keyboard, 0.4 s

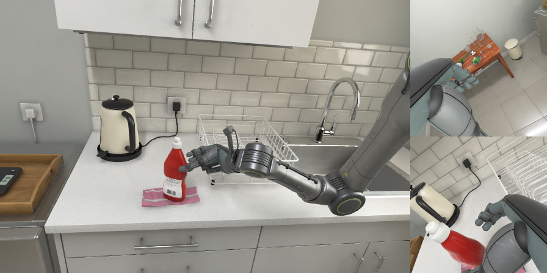R -12 458 745, -88 47 11, 20 16 97, 84, tips 18 5 148, 28 107 149, 8 107 149, -12 48 79, -25 46 71. L 240 -14 -121, 0 100 0, 99 0 14, 114, tips 18 13 147, 25 -124 148, 5 -124 149, -15 -125 145, -33 -123 122. Camera 603, 4 44 90, 100 -9 0

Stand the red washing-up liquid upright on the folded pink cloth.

R> d28 r46 w26 q5 l4 z15 thumb -1 -8 0 index 0 8 0 middle 0 7 0
